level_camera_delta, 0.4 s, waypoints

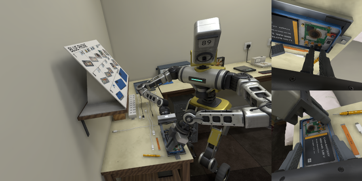R 108 579 589, 2 57 -82, -100 0 -3, 68. L 79 582 508, -54 84 -2, 4 0 -100, 12. Base. Camera 612, -7 41 91, 99 17 0

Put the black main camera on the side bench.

R500505500501500500500 L500496499500500500497 B500500500
